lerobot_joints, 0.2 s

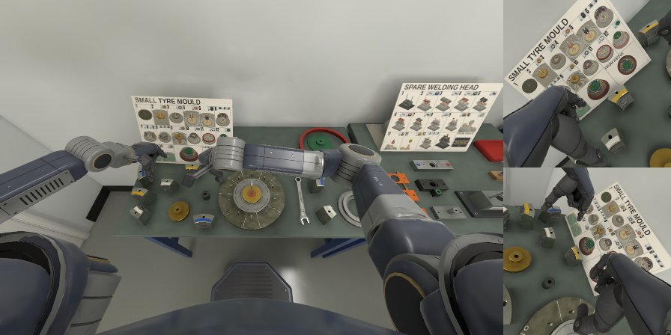R joints 4 65 -84 94 38 -72 49, 426 134 187, 0 0 -100, 76 65 0, 30, tips 16 16 107, 16 78 108, 6 44 74, -10 40 66, -21 39 60. L joints 82 86 -108 104 68 -38 22, 472 342 172, 0 0 -100, -99 17 0, 63, tips 15 8 124, 15 -97 126, 6 -43 74, -10 -40 66, -21 -39 59. Torso joints 704. Base. Head 0 56. Camera 105 2 704, 56 0 -83, 0 -100 0
{"right_j1.pos": 3.9, "right_j2.pos": 65.3, "right_j3.pos": -83.6, "right_j4.pos": 94.2, "right_j5.pos": 37.9, "right_j6.pos": -72.5, "right_j7.pos": 49.3, "right_grip.pos": 31, "right_thumb_x.pos": 16.0, "right_thumb_y.pos": 16.2, "right_thumb_z.pos": 107.0, "right_index_x.pos": 15.8, "right_index_y.pos": 78.1, "right_index_z.pos": 108.0, "right_middle_x.pos": 6.0, "right_middle_y.pos": 43.6, "right_middle_z.pos": 74.3, "right_ring_x.pos": -9.6, "right_ring_y.pos": 40.3, "right_ring_z.pos": 65.9, "right_little_x.pos": -21.4, "right_little_y.pos": 39.3, "right_little_z.pos": 59.9, "left_j1.pos": 81.9, "left_j2.pos": 86.4, "left_j3.pos": -107.8, "left_j4.pos": 103.9, "left_j5.pos": 68.5, "left_j6.pos": -38.0, "left_j7.pos": 21.7, "left_grip.pos": 65, "left_thumb_x.pos": 14.8, "left_thumb_y.pos": 7.7, "left_thumb_z.pos": 124.2, "left_index_x.pos": 14.6, "left_index_y.pos": -96.7, "left_index_z.pos": 126.3, "left_middle_x.pos": 6.2, "left_middle_y.pos": -43.5, "left_middle_z.pos": 73.8, "left_ring_x.pos": -9.7, "left_ring_y.pos": -40.3, "left_ring_z.pos": 66.2, "left_little_x.pos": -21.4, "left_little_y.pos": -39.1, "left_little_z.pos": 59.5, "t1.pos": 704.2, "forward.pos": 0.0, "left.pos": 0.0, "turn_left.pos": 0.0, "pan.pos": 0.1, "tilt.pos": 55.7}

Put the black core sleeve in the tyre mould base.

{"right_j1.pos": 3.9, "right_j2.pos": 65.3, "right_j3.pos": -83.6, "right_j4.pos": 94.2, "right_j5.pos": 37.9, "right_j6.pos": -72.5, "right_j7.pos": 49.3, "right_grip.pos": 51, "right_thumb_x.pos": 19.0, "right_thumb_y.pos": 3.2, "right_thumb_z.pos": 122.0, "right_index_x.pos": 17.8, "right_index_y.pos": 95.1, "right_index_z.pos": 124.0, "right_middle_x.pos": 5.0, "right_middle_y.pos": 52.6, "right_middle_z.pos": 106.3, "right_ring_x.pos": -9.7, "right_ring_y.pos": 40.5, "right_ring_z.pos": 65.2, "right_little_x.pos": -21.3, "right_little_y.pos": 39.5, "right_little_z.pos": 59.9, "left_j1.pos": 81.9, "left_j2.pos": 86.4, "left_j3.pos": -107.8, "left_j4.pos": 103.9, "left_j5.pos": 68.5, "left_j6.pos": -38.0, "left_j7.pos": 21.7, "left_grip.pos": 66, "left_thumb_x.pos": 14.2, "left_thumb_y.pos": 7.8, "left_thumb_z.pos": 124.2, "left_index_x.pos": 14.5, "left_index_y.pos": -101.0, "left_index_z.pos": 124.8, "left_middle_x.pos": 6.2, "left_middle_y.pos": -43.1, "left_middle_z.pos": 73.4, "left_ring_x.pos": -9.7, "left_ring_y.pos": -40.4, "left_ring_z.pos": 66.3, "left_little_x.pos": -21.3, "left_little_y.pos": -39.2, "left_little_z.pos": 59.9, "t1.pos": 704.2, "forward.pos": 0.0, "left.pos": 0.0, "turn_left.pos": 0.0, "pan.pos": 0.1, "tilt.pos": 55.7}
